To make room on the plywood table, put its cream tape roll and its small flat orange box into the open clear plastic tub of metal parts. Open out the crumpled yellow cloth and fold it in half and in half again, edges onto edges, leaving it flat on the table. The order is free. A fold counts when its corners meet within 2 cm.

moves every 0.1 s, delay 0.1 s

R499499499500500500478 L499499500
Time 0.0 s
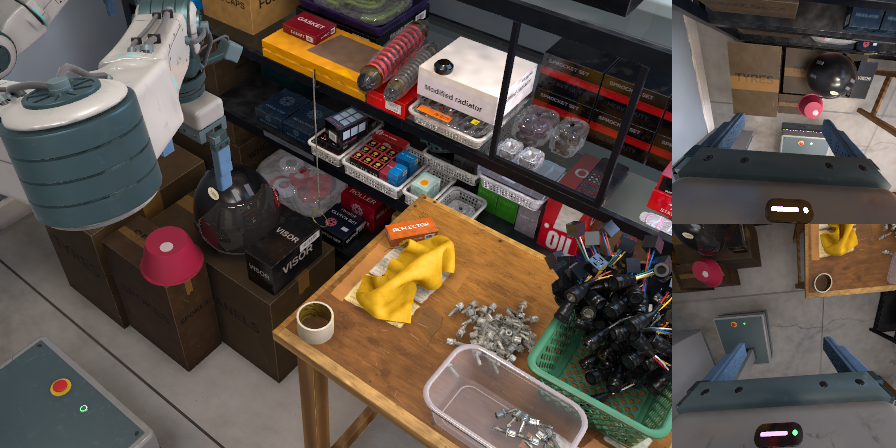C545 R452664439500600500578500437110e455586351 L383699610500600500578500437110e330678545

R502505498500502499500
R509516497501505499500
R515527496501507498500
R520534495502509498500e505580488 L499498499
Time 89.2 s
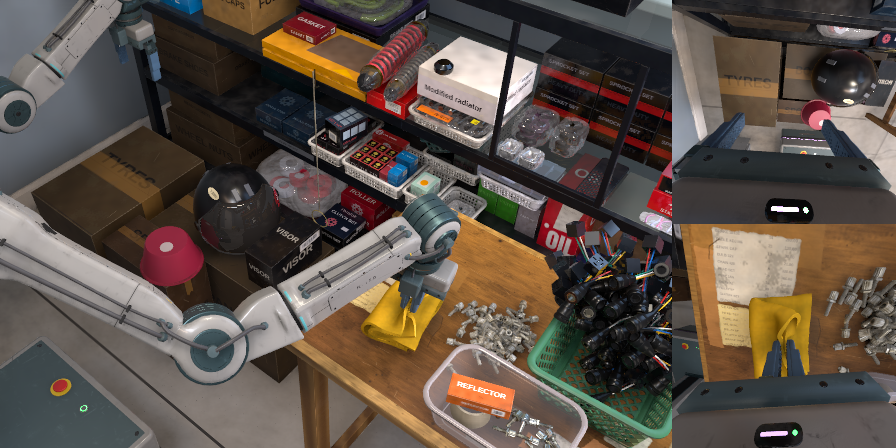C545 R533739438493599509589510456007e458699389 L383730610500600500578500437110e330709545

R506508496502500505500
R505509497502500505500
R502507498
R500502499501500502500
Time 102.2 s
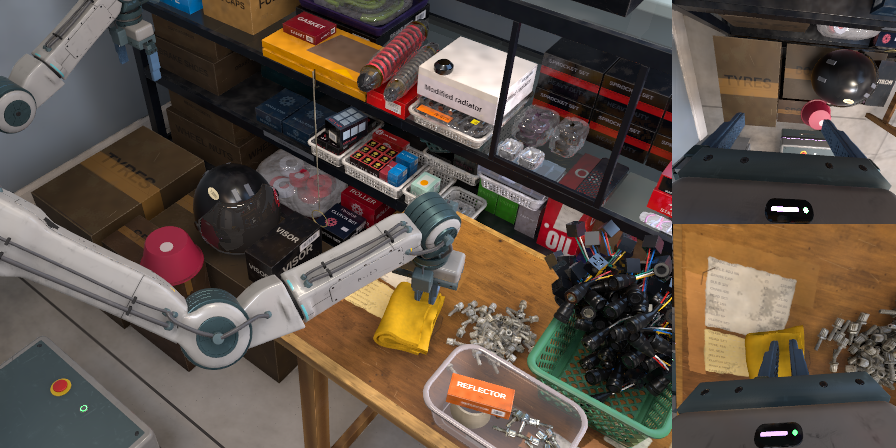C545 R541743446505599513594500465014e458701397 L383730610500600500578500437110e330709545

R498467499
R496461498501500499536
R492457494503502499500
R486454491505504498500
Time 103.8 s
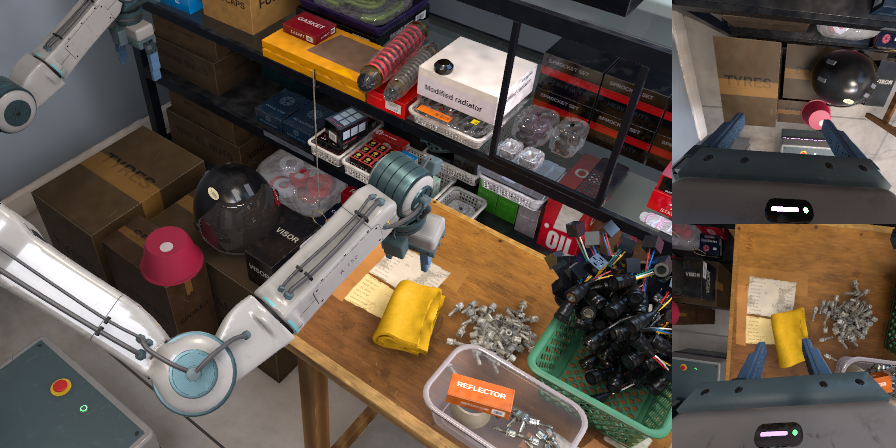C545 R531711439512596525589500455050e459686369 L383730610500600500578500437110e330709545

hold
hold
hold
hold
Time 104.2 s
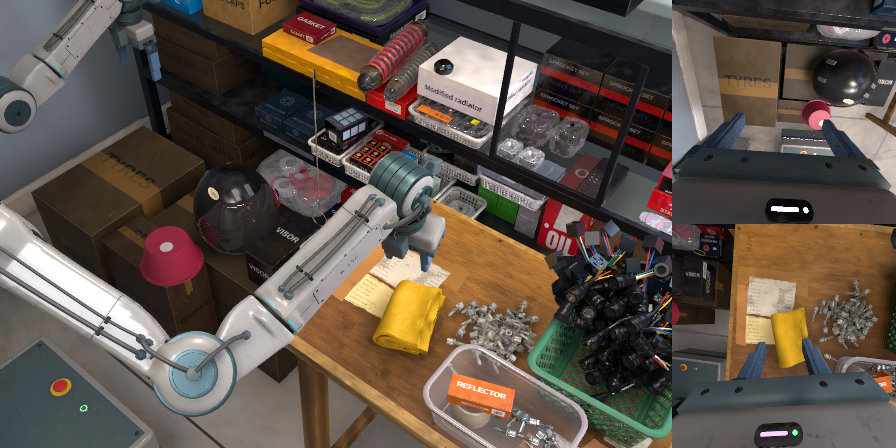C545 R531712439512596525589500455050e459686369 L383730610500600500578500437110e330709545

hold
hold
hold
hold
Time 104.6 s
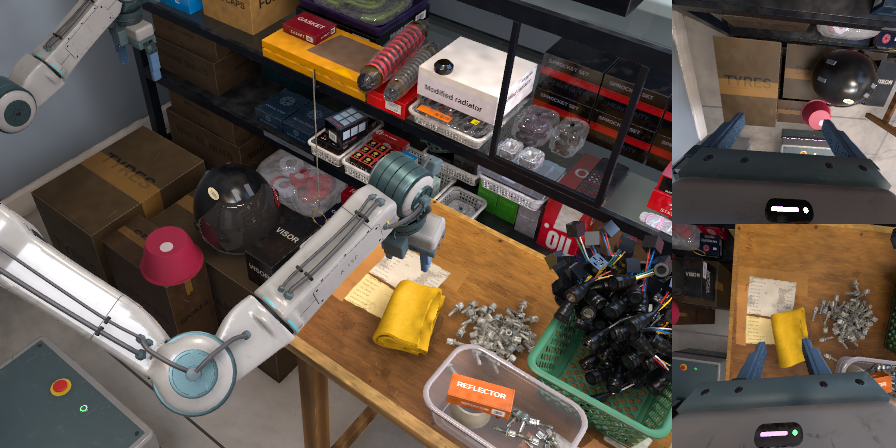C545 R531712439512596525589500455050e459686369 L383730610500600500578500437110e330709545

done
